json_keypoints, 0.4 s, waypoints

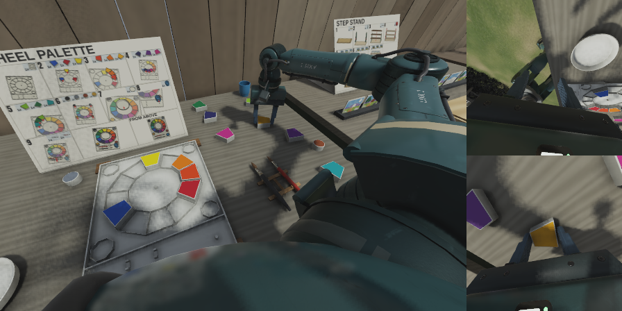R 438 -476 20, 0 0 -100, 69 72 0, 51. L 286 326 156, -32 -20 -93, 73 -68 -10, 58. Base. Head -39 46. Camera 92 -51 384, 54 -44 -72, -63 -78 0
{"right": {"points": [438.5, -476.4, 140.3, 413.7, -502.0, 20.3, 462.8, -450.5, 20.3]}, "left": {"points": [324.3, 350.4, 267.5, 314.5, 299.7, 152.3, 257.6, 352.7, 160.3]}, "base": [0.0, 0.0, 0.000], "head": [-0.681, 0.799]}

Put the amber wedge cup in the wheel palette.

{"right": {"points": [438.5, -476.4, 140.2, 416.5, -499.2, 20.2, 460.0, -453.5, 20.2]}, "base": [0.0, -0.1, 0.000], "head": [-0.679, 0.798]}
